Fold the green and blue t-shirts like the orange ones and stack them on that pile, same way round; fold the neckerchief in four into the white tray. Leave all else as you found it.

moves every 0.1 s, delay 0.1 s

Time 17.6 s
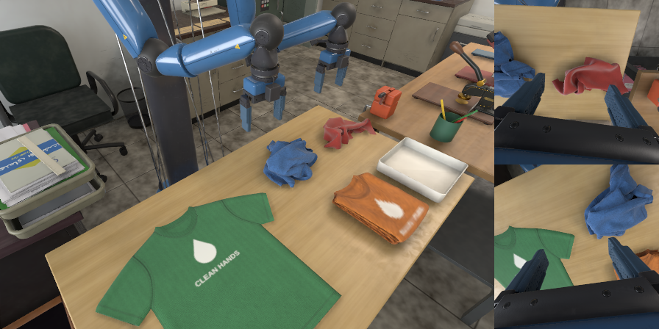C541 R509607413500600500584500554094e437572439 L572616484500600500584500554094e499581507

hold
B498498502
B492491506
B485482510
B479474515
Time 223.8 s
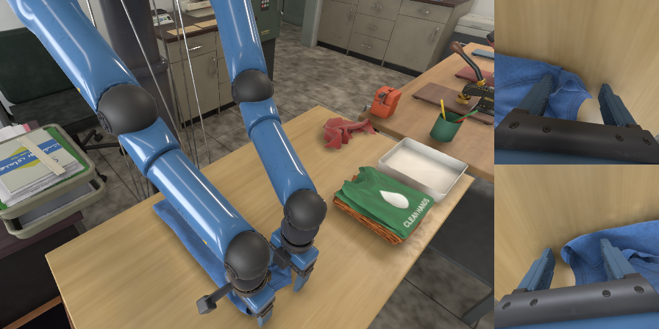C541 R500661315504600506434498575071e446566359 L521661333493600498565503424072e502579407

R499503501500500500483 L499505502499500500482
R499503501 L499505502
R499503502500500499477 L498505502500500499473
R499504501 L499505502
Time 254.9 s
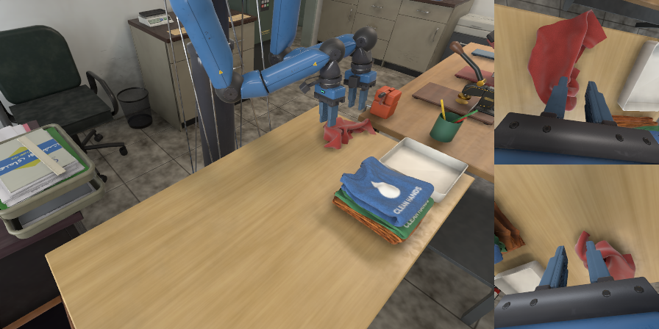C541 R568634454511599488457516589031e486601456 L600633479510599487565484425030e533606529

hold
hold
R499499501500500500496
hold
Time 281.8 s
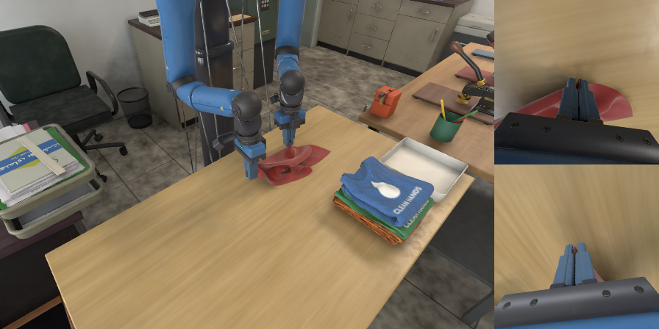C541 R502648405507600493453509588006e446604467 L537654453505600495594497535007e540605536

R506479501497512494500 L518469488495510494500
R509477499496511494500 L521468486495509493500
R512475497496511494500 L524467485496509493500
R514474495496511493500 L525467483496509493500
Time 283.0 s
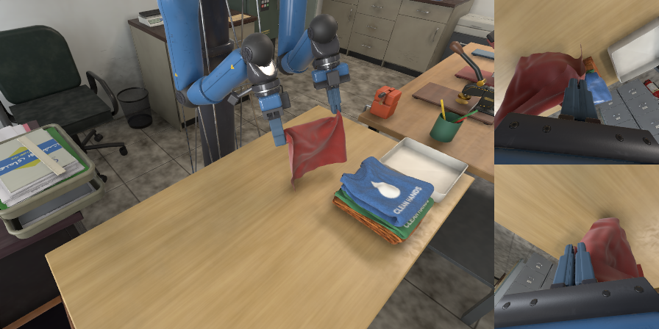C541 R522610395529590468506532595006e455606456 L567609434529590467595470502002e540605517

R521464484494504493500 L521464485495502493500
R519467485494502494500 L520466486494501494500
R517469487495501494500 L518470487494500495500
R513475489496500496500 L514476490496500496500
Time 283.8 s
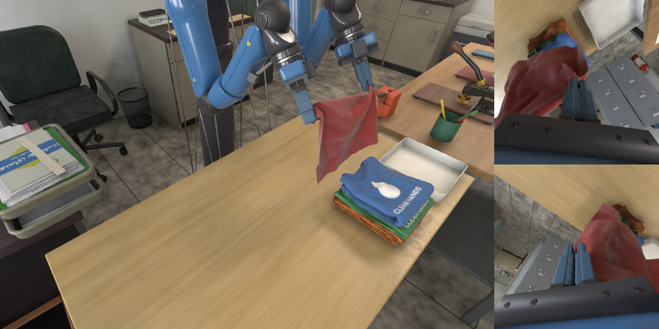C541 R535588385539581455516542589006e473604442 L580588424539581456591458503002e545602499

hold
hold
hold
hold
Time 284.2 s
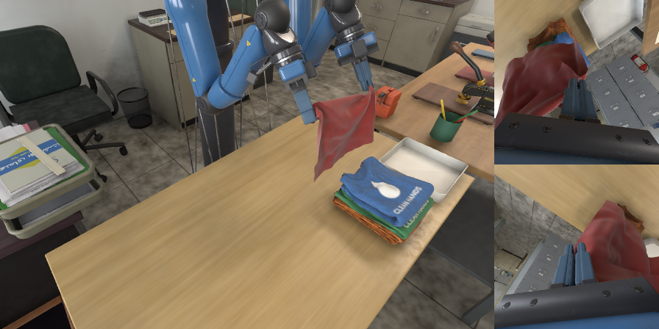C541 R535588386539581455516542589006e473604442 L580588424539581456591458503002e545602500

hold
hold
hold
hold
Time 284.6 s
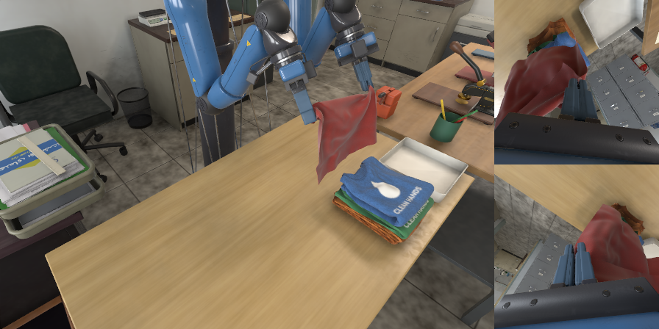C541 R535588386539581455516542589006e473604442 L580588424539581456591458503002e545602500

hold
hold
hold
hold
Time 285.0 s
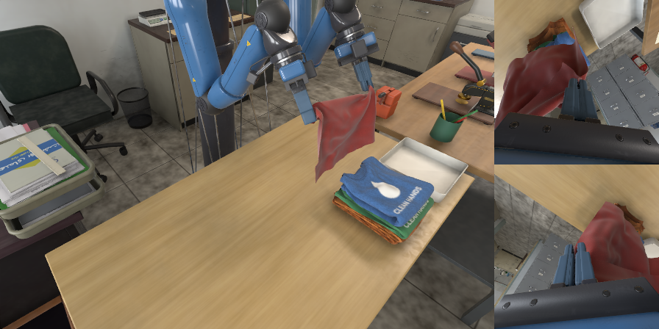C541 R535588386539581455516542589006e473604442 L580588424539581456591458503002e545602500

hold
hold
hold
hold
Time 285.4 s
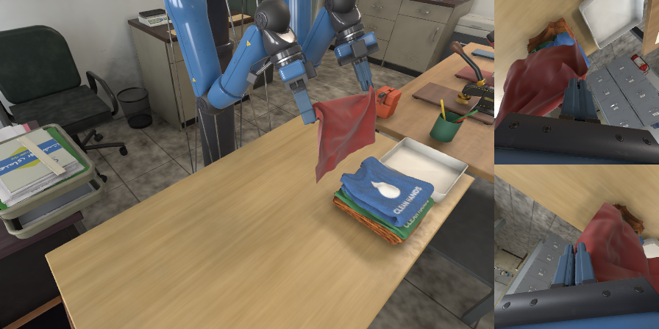C541 R535588386539581455516542589006e473604442 L580588424539581456591458503002e545602500

hold
hold
hold
R493505507501500501500 L493505507501500501500
R487511514502500502500 L486511514502500502500
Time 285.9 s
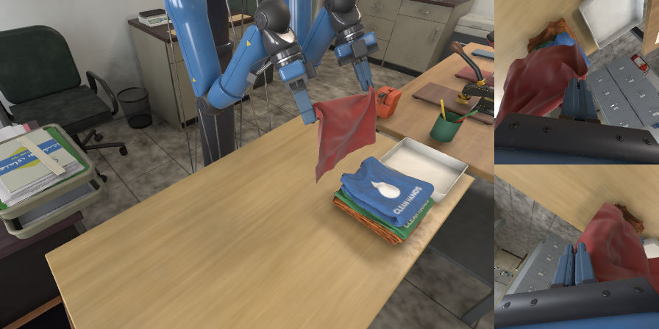C541 R534589387538581456516541590006e472604443 L579589425538581456591459503002e545602501

R482517519503500503500 L482517518503500502500
R480523521504500504500 L480523519505500503500
R482528520505500504500 L481529518505500505500
R484532518506500505500 L484532515505500505500
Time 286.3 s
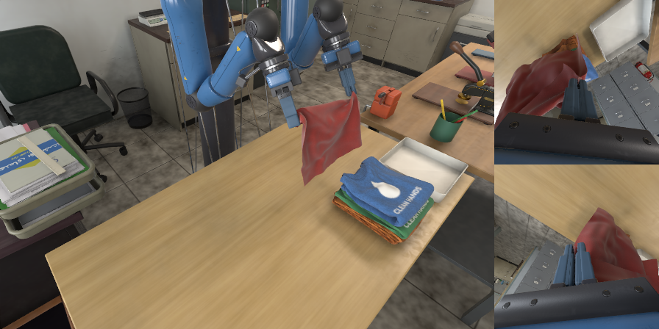C541 R526597394535585460514538592006e464605449 L572597433535585461593462501002e542604509

R485533517506500505500 L486533514506500505500
R484533517506500505500 L486533514506500505500
R483532517505500505500 L486532514505500505500
R482531518505500504500 L486531515505500505500
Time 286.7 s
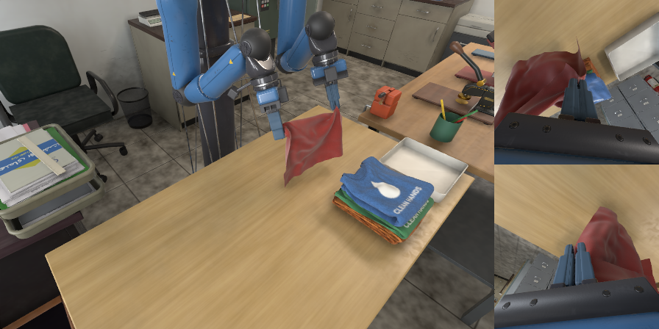C541 R520612402528591468511530595006e452606458 L565612439528590468595469498002e540606520

R482531519506500504500 L485531515506501505500
R482530519506500505500 L485530515505501505500
R482529519505500505500 L484529517505500505500
R481529520505500505500 L483529518506500505500
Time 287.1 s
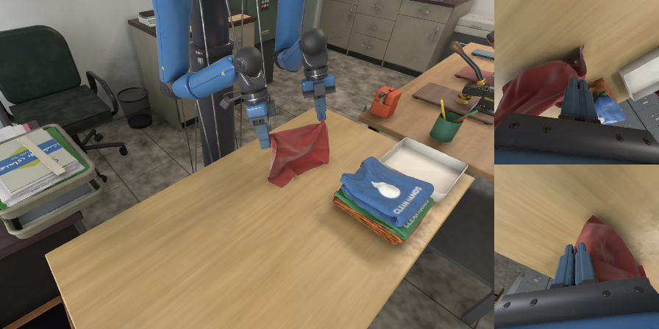C541 R512626410521595476509523597006e441604466 L559626446521595475597477496002e539606530

R480528521506500505500 L483528518506500505500
R479527522506500505500 L482527518505500505500
R479526523506500505500 L481526521506500505500
R479524524506500505500 L480524522506500506500
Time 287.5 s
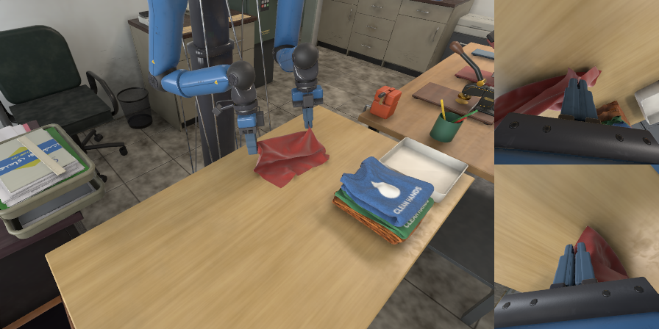C541 R503638420514598484508515598006e431600472 L551638454515598484599484494002e538605539

R480521523506500505500 L481521521506500506500
R481518522506500505500 L482518520505500505500
R484513518505500504500 L485514517504500504500
R488509513504500503500 L489509513503500503500
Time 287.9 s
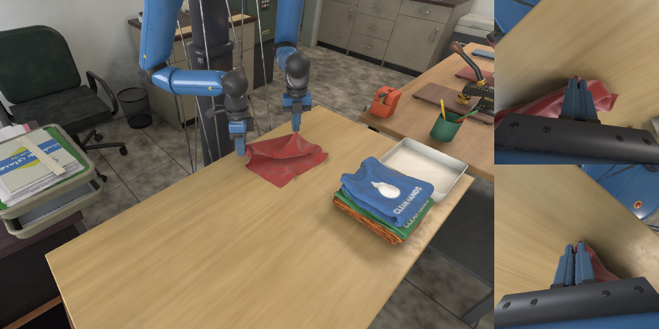C541 R493648431506600493507507600006e422595476 L542648464507600493600493493002e540603547

R494505507 L494504507502500502500
hold
hold
hold
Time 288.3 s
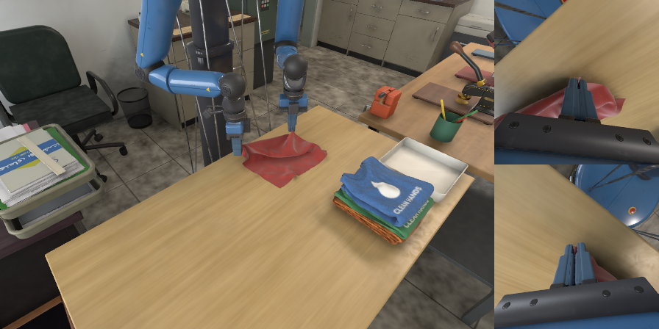C541 R492649432505600495507505600006e420595476 L540649466505600495600495493002e540603548

hold
hold
R498497502 L498496503500503500500
R496495504499499499500 L496493506499506499500
R495494505499498499500 L494490508499508498500
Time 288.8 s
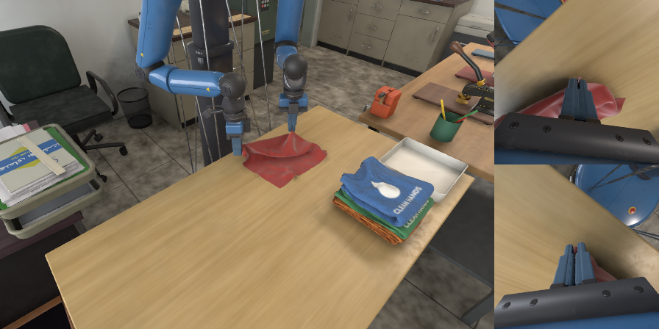C541 R491648433505600495507505600006e420595476 L540648466505600495600495492002e540603548

R494492505499498499500 L493488510499509498500
R494492506499498499500 L493488510499509498500
R495492506499498499500 L494489509500508498500
R496494504499498500500 L495491507500507499500
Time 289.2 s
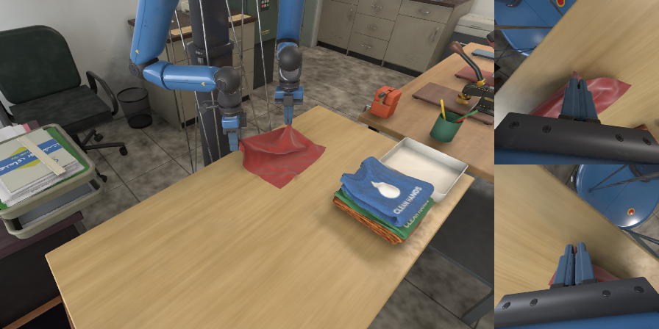C541 R489645435507600493504507600006e415592477 L537643471507599492597491479002e543601553

R497496502 L496493505500505499500
R498498502500499500500 L498497503500503499500
hold
hold
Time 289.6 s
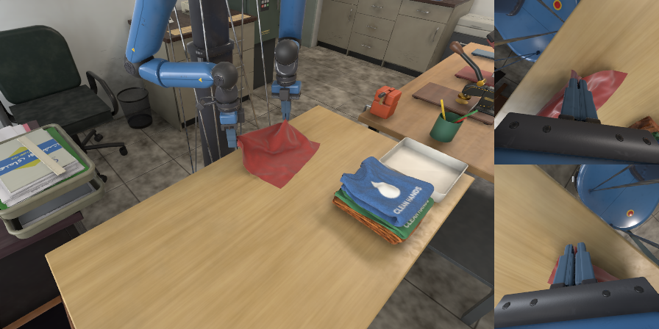C541 R488643436507599492502508600006e412590477 L536640473508599491595489471002e545601555

hold
hold
hold
hold
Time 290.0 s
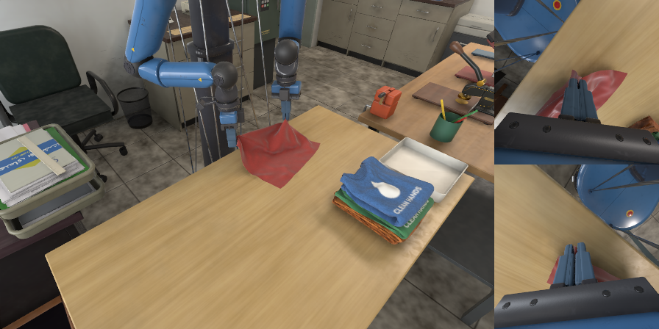C541 R488643437507599492502508600006e412590477 L536640473508599491595489471002e545601555

hold
hold
hold
R501506499 L500507500501500501500
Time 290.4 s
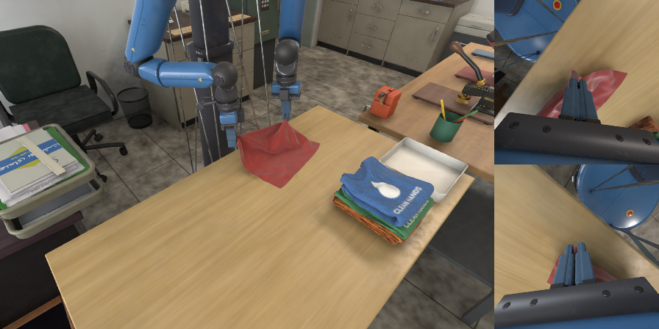C541 R488643436507599492502508600006e412590477 L536640473508599491595489471002e544601555

R501512499501500501500 L500514500
R502516499502500502500 L500519500502500502500
R503518499503500502500 L500521499502500503500
R504518498503500502500 L503520497503500503500
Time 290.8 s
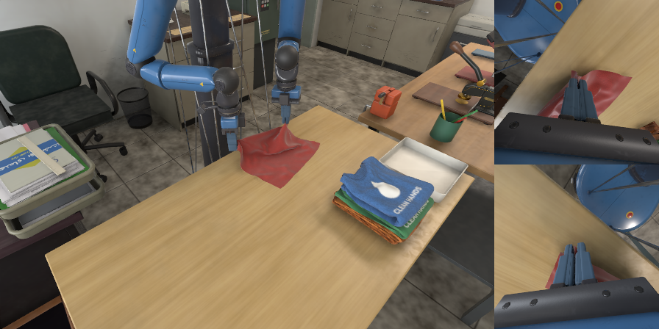C541 R488648436505600494502506600006e414591477 L536646473507600493595492471002e544601555

R504516497503500503500 L505517495503500503500
R504513497 L508514491503500502500
R503510497502500502500 L510511488503500502500
R503507497 L510508488502500502500
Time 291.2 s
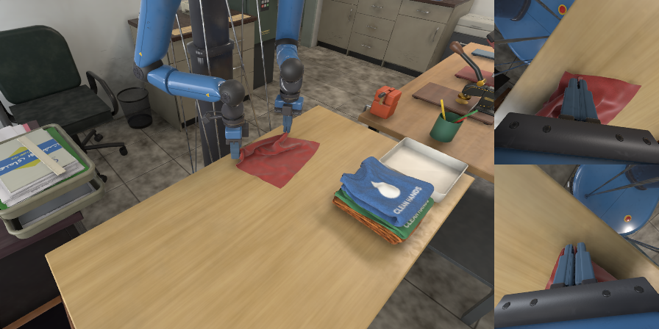C541 R490655435502600498501502600006e419594476 L538654470502600498596497471002e540602551

R503505498501500501500 L509505491501500501500
L505502495
hold
hold
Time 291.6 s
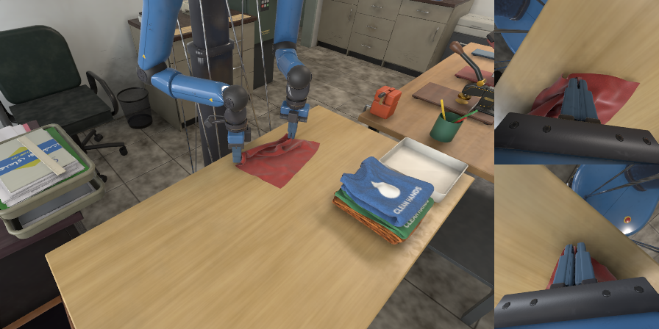C541 R491658434500600499501501600006e422596475 L541657466500600500596500471002e538603546

hold
hold
R500500500501500500514 L500500500500500500514
R499500500501500500503 L500500500500500500507
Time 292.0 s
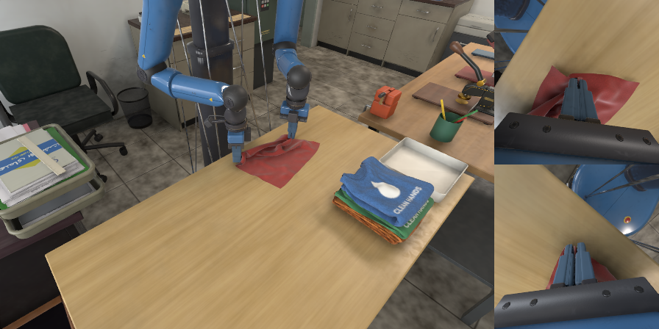C541 R491658434500600499501501600006e422596475 L541656466501600500596499471002e538603546

R499500500500500500500
hold
hold
hold
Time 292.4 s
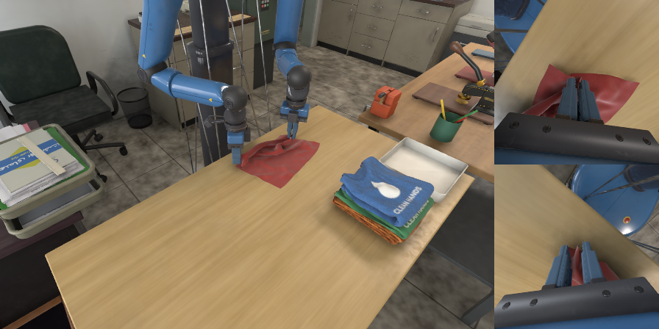C541 R491658434500600500501500600020e422596476 L541657466501600500596499471008e538603546

R500500500500500500497
hold
R500500500500500500506
hold
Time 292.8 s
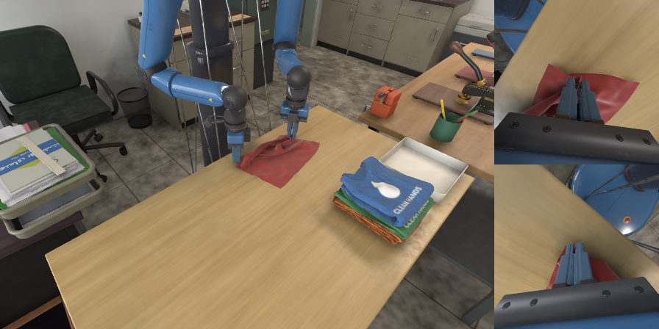C541 R491658434500600500501500600002e422596476 L541657466500600500596499471008e538603546

hold
hold
R500499500500500500514 L500499500500500500513
hold
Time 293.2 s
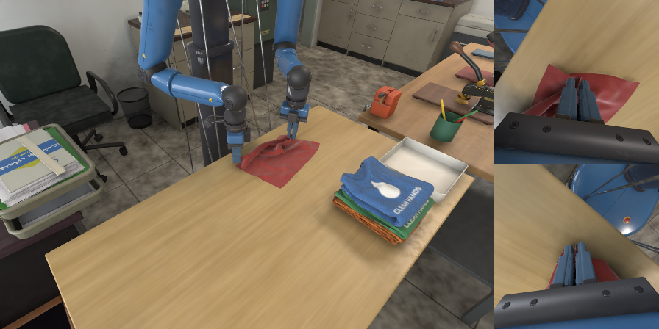C541 R491658434500600500501500600014e422596476 L541656466500600500596499471008e538603546

R500496500499499500508 L501496500500501500520
R501488499499496499500 L503489500499502499500
R503480497498493498503 L504483499498504498515
R506476494497490498500 L506480500498505498500
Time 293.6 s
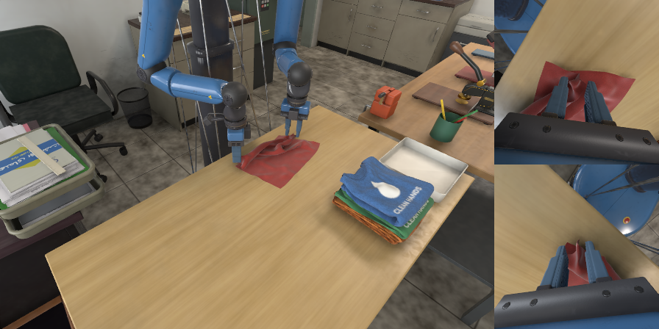C541 R491654434501600499497501600032e422596476 L542653466501600499595498469032e538603546

R508478492497488499500 L507482499498505498500
R510488491499486500500 L508491499499505499500
R512497491500484500500 L509498498500506500500
R514500490500484501500 L510500498500506500500
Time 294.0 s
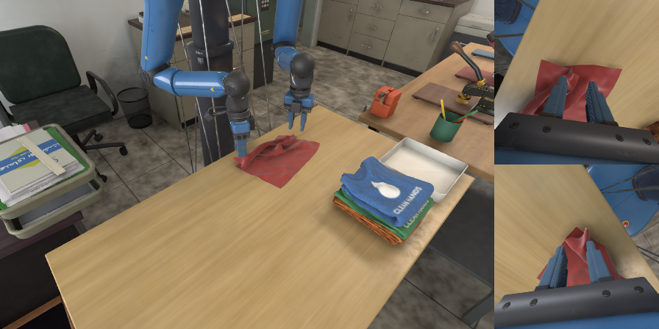C541 R495647430504600496477504597032e424597475 L545647466503600496592496461032e538603547

R515500488500484501500 L511500498500506500500
R517500487499484501500 L511500498501506500500
R520500487499484501500 L512500497501505499500
R522501486500484500500 L514500496500505499500
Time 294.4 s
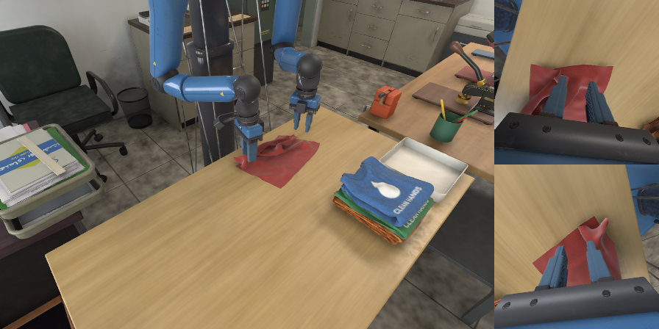C541 R502647425503600496454505589032e433601470 L550647465503600497588496453032e536604545

R524501484500484500500 L515501496500506500500
R527501482500484501500 L515501496501506500500
R528501482500484501500 L516501496501505500500
R527501482500486500500 L516501495500505500500
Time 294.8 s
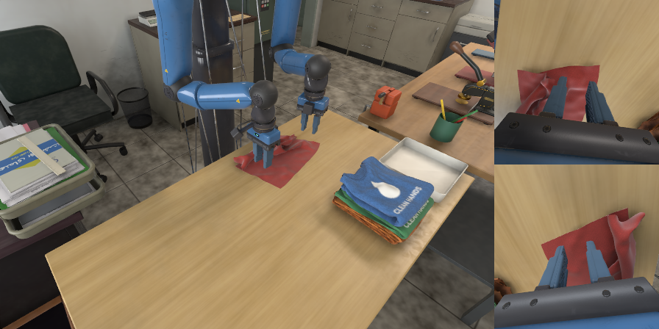C541 R515648417503600498431503572032e448605461 L558648463502600497583497445032e535604540

R525501484499488500500 L515501496500504500500
R521501487499490500500 L512500497500503499500
R514501491500493500500 L508500498500502499500
R506500496500497500500
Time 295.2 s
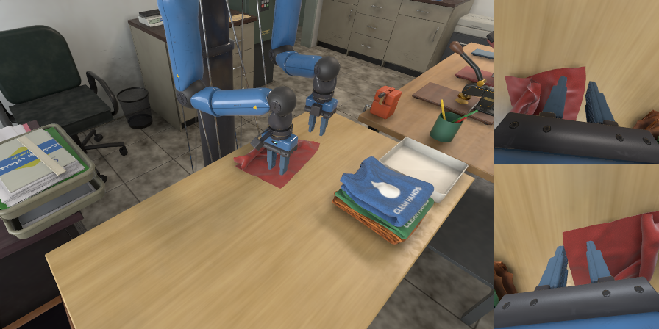C541 R523648411503600498421504561032e455606456 L563648461502600497580496440032e535605537

hold
hold
L500500500
hold
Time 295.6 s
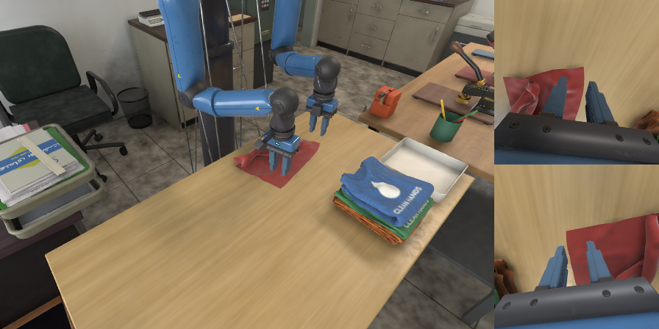C541 R524648410503600498420504560032e457606455 L563648461503600497580496440032e535605536

R501503499 L500503499501499500504
R503511499501502501500 L500511498501496501500
R504518498501504501505 L501518497501492502500
R503522498502505501500 L501521497501488502500
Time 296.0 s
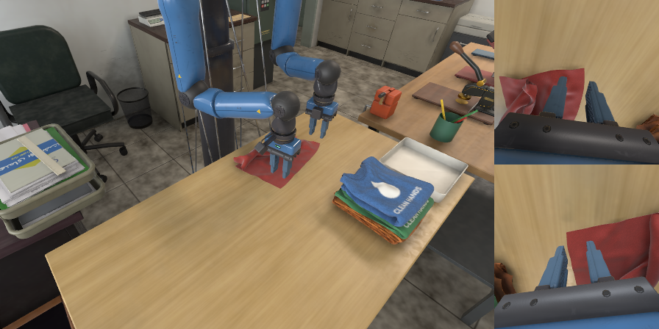C541 R525652410502600498421502562032e458606454 L563652461502600498583498444032e535605536

R502521499502504501500 L500521497501489501505
R501517499 L500517499501494501500
R500512500500501500497 L500512500500498500497
R500507501 L499507500
